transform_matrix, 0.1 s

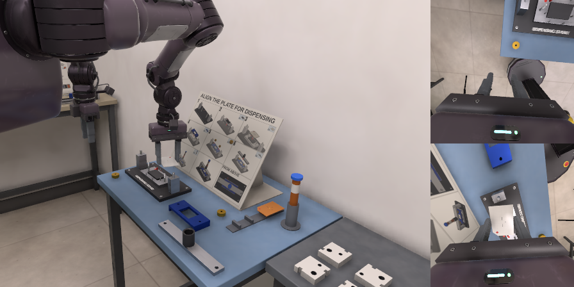R 535 -75 106, 0 1 -100, -77 64 0, 49. L 466 191 152, 0 0 -100, -41 -91 0, 40. Base. Camera -319 -656 565, 84 41 -36, 45 -89 4
right matrix: -0.642 -0.767 -0.002 0.535 -0.767 0.642 0.006 -0.075 -0.003 0.005 -1.000 0.106; gripper: 0.049
left matrix: 0.910 -0.415 -0.001 0.466 -0.415 -0.910 0.001 0.191 -0.001 -0.001 -1.000 0.152; gripper: 0.040
base: 0.000 0.000 0.000

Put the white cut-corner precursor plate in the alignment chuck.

right matrix: -0.471 -0.882 0.000 0.550 -0.882 0.471 0.005 -0.027 -0.005 0.003 -1.000 0.082; gripper: 0.043
left matrix: 0.910 -0.415 -0.001 0.466 -0.415 -0.910 -0.001 0.192 -0.001 0.001 -1.000 0.152
